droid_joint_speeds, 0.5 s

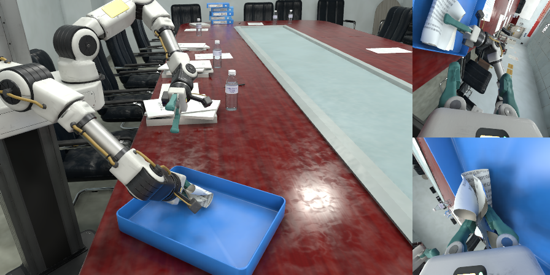R joints -28 89 -4 43 -110 -59 -31, 496 200 42, -19 76 -62, 15 -60 -78, 2. L joints 98 64 57 125 25 38 -40, 395 253 205, 54 -76 -37, 22 -30 93, 72. Torso joints 687. Camera 1015 -258 535, -62 65 -44, 72 69 -2

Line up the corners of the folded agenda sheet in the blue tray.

[0.01, 0.11, 0.04, -0.12, 0.04, -0.02, -0.03, 1.00, 0.00, 0.00, 0.00, 0.00, 0.00, 0.00, 0.00, 0.00, 0.000]
